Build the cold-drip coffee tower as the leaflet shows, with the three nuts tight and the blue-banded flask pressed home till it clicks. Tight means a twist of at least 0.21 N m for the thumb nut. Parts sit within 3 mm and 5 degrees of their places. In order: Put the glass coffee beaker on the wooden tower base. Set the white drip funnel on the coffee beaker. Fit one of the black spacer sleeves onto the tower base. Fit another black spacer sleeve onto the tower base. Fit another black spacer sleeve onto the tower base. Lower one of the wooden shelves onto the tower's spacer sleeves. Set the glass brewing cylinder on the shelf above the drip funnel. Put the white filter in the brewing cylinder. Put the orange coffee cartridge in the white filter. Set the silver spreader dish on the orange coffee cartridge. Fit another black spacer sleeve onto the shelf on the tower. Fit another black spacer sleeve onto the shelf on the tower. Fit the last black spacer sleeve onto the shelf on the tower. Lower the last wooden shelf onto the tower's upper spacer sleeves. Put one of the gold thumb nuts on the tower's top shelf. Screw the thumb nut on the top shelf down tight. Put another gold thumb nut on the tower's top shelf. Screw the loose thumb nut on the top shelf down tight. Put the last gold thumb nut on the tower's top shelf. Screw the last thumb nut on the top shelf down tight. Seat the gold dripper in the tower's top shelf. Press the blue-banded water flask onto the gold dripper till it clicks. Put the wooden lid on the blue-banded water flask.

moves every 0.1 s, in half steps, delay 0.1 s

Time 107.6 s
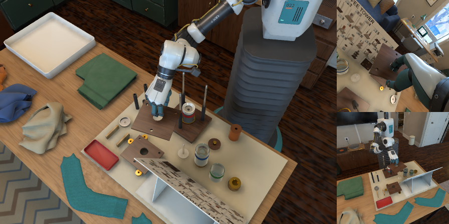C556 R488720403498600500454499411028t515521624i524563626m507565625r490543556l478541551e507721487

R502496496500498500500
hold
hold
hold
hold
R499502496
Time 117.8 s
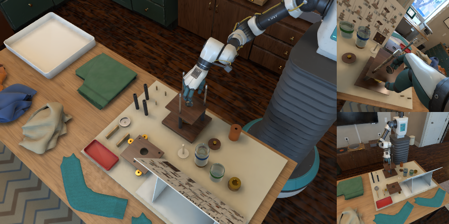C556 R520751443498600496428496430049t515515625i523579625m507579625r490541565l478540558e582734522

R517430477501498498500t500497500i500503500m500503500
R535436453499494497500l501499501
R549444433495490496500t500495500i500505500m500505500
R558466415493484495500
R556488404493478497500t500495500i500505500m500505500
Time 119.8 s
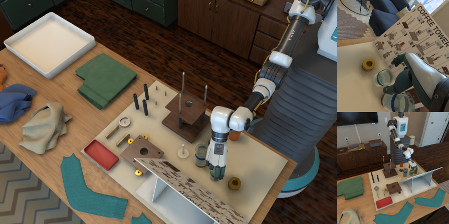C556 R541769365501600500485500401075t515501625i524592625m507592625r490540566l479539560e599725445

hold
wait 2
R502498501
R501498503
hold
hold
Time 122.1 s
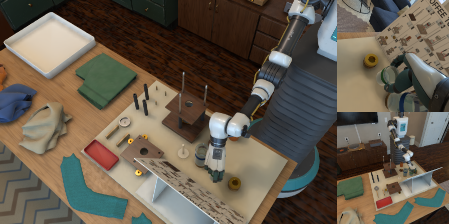C556 R540779366500600500485500401059t515508625i524582625m507583625r490540566l479539560e598725446

Rt500504500i500495500m500495500
Rt500499500i500495500m500495500
Rt500504500i500498500m500499500
Rt501513499i499496500m500496499r500501498l500501498
Rt501522497i499493499m499494498r500500497l501500497
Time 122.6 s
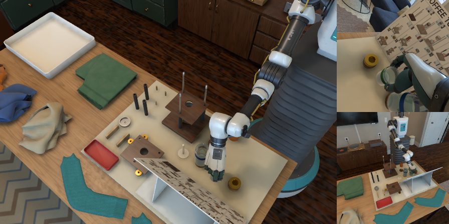C556 R540779366500600500485500401053t515509625i524577625m507577625r490540566l479539560e598725446

Rt501521497i499491499m499492498l501500497
Rt502522497i499488498m500489498r500500497l501500497
Ri499487498r500500497
Rr500500497l500500498
Ri499488498r500500497l500500498
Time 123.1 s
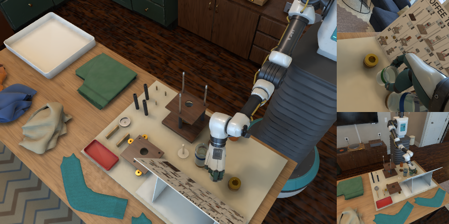C556 R540779366500600500485500401050t515513624i524578626m506578625r490540562l479539556e598725446

hold
Rr500501497l500501498
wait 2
Rr499501499l500501499
R504496501
R506496502
Rr500501499l500501499
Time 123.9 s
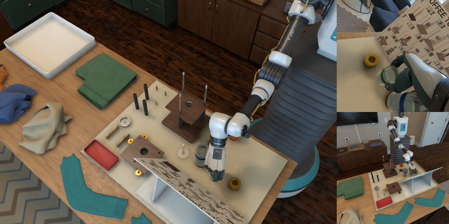C556 R540779366500600500485500401050t515512624i524577625m507577625r490541557l479541552e598725446

R504496500
hold
hold
R511462500496504500500
R516426502492508499500
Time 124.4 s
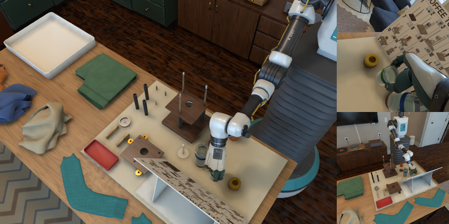C556 R541779366500600500484500401050t515512624i524577625m507577625r490542556l478542551e598725446

R519400512488514498500
R519392522486518497500
R511394538486518497500
R497400552488514498500
R483406566489510500500
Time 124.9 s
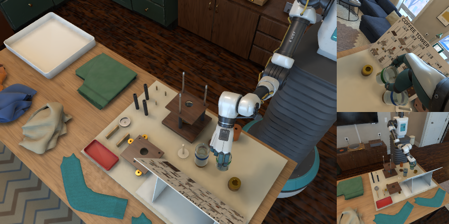C556 R544753371501599488471489405050t515512624i524577625m507577625r490542556l478542551e604733450

R476412574493504502500
R471418581496498505500
R469424582500492506500
R465434585505488508500
R461442590509484510500
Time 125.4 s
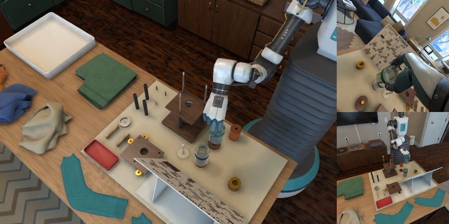C556 R537733392497599483472483406050t515512624i524577625m507577625r490542556l478542551e594736463

R460448594511480511500
R459452596514478509500
R458466598514480508500
R453482600516480504500
R453508595515484499500
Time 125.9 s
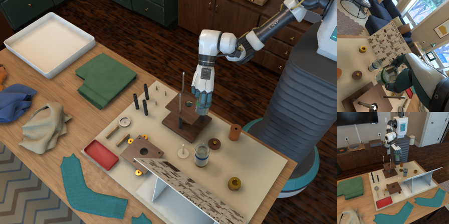C556 R525723417490599493490492401050t515512624i524577625m507577625r490542556l478542551e574728484

R455530585511490494500
R462556571507498488500
R470570555503504486500
R485568535499504491500
R496554516500504496500
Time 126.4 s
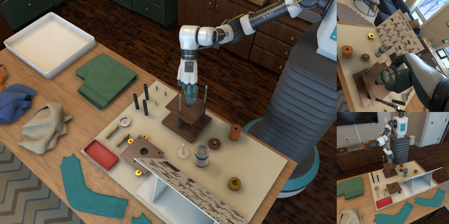C556 R515736436499600500494500400050t515512624i524577625m507577625r490542556l478542551e567721508

R502530505
hold
R503498499
hold
R502496501
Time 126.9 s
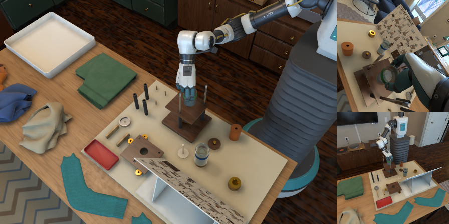C556 R514742438500600500493500400050t515512624i524577625m507577625r490542556l478542551e568723511

R502496501499500502500
R500498500499500504500
R500500500
R500504500
R503506499
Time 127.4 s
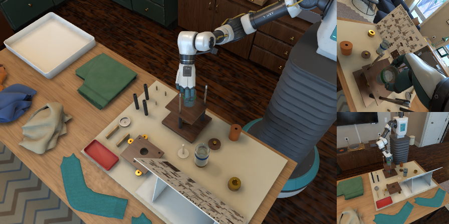C556 R514743438499600500493499400050t515512624i524577625m507577625r490542556l478542551e569723512

R503508499
R503506499
R503506499
hold
hold
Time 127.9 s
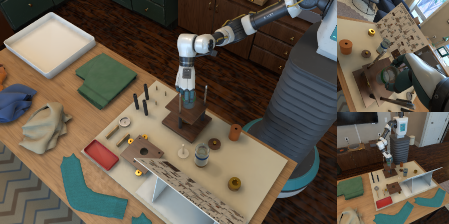C556 R513746437499600500493500400050t515512624i524577625m507577625r490542556l478542551e569724512

hold
Rt501511499i499494499m500494498
Rt500501500i500499500m500499500
Rt500498500i500502500m500502500
Rt500496500i500504500m500505500
Rt500492500i500511500m500511500r500499502l500499501
R502498501i500509500l500500503
Rt500498500m500506500r500499506l500499504
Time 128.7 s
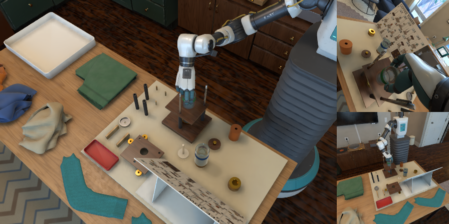C556 R514745437499600500493500400065t515506625i524585626m507585626r490541557l478541552e569724511

Ri500501500m500501500r500499504l501497504
R504482500l501498505
R504456501r500500502
R504432501t500501500r500500502
R503424499r500500502l500500502
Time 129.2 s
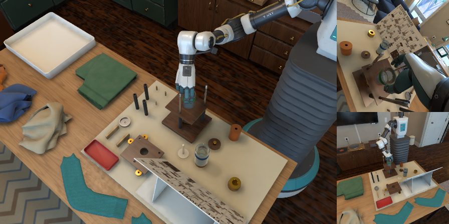C556 R513740438499600500493500400068t515505625i524588626m507588626r490540563l479539558e568723512

R503424499r500500502
R503424499r500500502
R503438493500502500500r500500502
R506466479500504500500
R504496456500510500500
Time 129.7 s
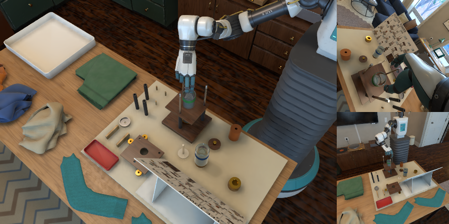C556 R514723436498600499492499400067t515506625i524588626m507588626r490540566l478539560e563716508

R498518433500518500500
R490534419500526500500
R481546416499530497500
R478558419501532498500
R478568423503532499500
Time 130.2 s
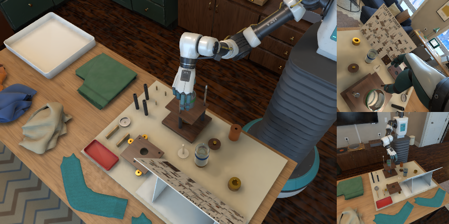C556 R510731418501600499472499404067t515506625i524588626m507588626r490540566l478539560e569723485

R482574429504530500500
R486580435506528500500
R492586441505528504500
R498592448502526505500
R503588458498524506500
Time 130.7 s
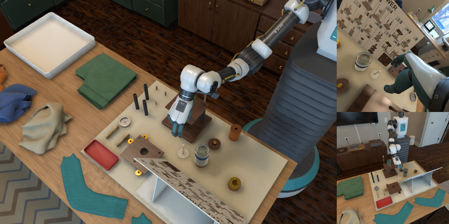C556 R506753400502600503448504415067t515506625i524588626m507588626r490540566l478539560e579724465

R507576466494520504500
R506552479494514504500
R504524491497508503500
hold
hold
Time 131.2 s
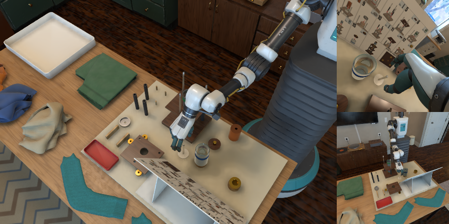C556 R507767393501600500437500422067t515506625i524588626m507588626r490540566l478539560e585727460

hold
Ri499501500m500499499
Rt500496500i497505500m499488496
Rt500489500i495512500m498466480
Rt500485499i494514499m499460462
Rt500486498i494510498m501470459
Ri496506498
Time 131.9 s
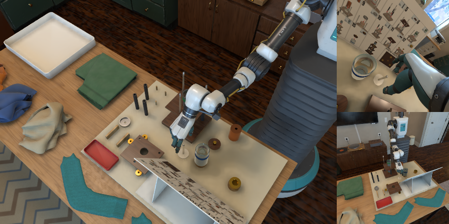C556 R507767393500600500437500422067t515496625i519600626m505555606r490540566l478539560e585727460

Ri498503499
Rm500499494
Rm500500495
R502504501t500517502i499488502
R502518501
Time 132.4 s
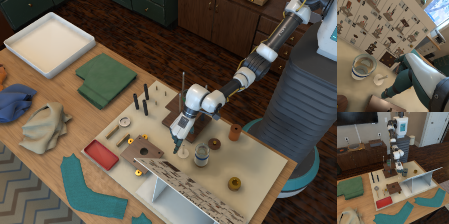C556 R507767393500600500437500422072t515488623i516606624m506543576r490540566l478539560e585727460

R500532500t500515501i500487501
R500542500t500510500i500489500
R501534498t500511500i500490500
Rt500513500i500489500
R504500501t500511500i500489500
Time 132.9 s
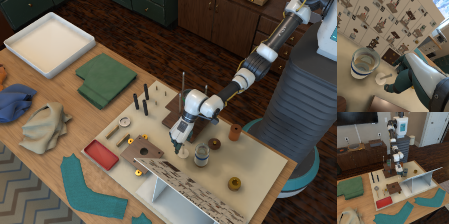C556 R506776393501600500437500422040t515509625i515586626m506543574r490540566l478539560e585727459

Rt500509500i500489500
Rt500502500i500495500
Rt500502500i500494500
Rt500503500i500494500
Rt500505500i500494500
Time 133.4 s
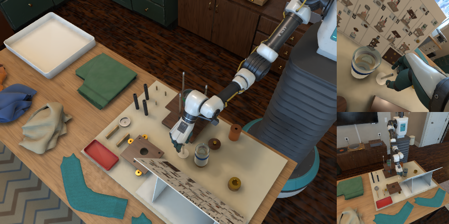C556 R506777394500600500437500422023t515520625i515574626m506543574r490540566l478539560e585727460

Rt500506500i500493500
Rt500506500i500493500
Rt500506500i500493500
Rt500506500i501493500
Rt500505500i501493500
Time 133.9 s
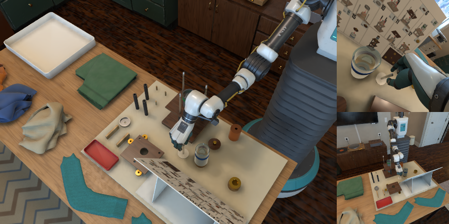C556 R506777394500600500437500422010t515528625i515563626m506543574r490540566l478539560e585727460

Rt500506500i501493500
Rt500506500i501493500
Rt500506499i501493499
Rt500505498i501494498
Rt501510496i502490495m500500497r500500498l501500498
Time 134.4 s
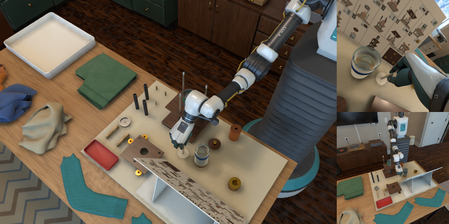C556 R506777394500600500437500422000t515534625i516555627m506543574r490540566l478539560e585727460

Rt501516494i502485493r500500497
Rm500500497l501500497
Rm500500497r500500497l501500497
Rt502514495m500500497r500500497
Rm500500497r500500497l500500498
